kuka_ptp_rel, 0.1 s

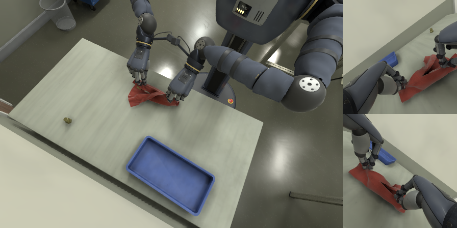R joints 20 72 -42 130 23 -42 58, 483 -237 922, 29 17 -94, 92 22 32, 0, tips 14 45 123, 23 48 125, 6 56 126, -10 43 56, -22 41 51. L joints 86 5 -106 108 -149 89 -65, 486 -96 939, 23 -10 -97, -97 -2 -23, 0, tips 16 -40 126, 27 -50 126, 7 -51 125, -10 -43 56, -22 -42 51. Torso joints 706. Camera 756 48 1536, -33 -16 -93, -54 84 5

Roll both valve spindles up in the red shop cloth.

; hold
